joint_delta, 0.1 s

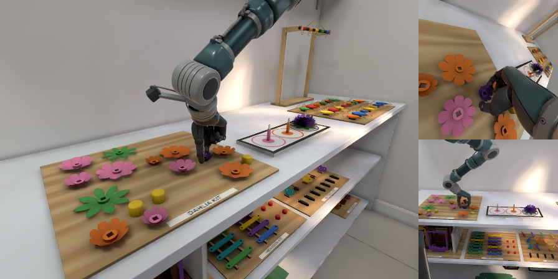R joints 65 48 -117 105 33 -84 150, 417 -266 27, 0 0 -100, 37 -93 1, 28, tips 15 17 124, 15 76 125, 6 44 74, -10 40 66, -21 39 60. Torso joints 816. Base. Camera 100 158 261, 54 -77 -35, -82 -57 -2

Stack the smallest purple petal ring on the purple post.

R498499500497499501501500t500500500i500500500m500500500r499500499l500500500 B500500500
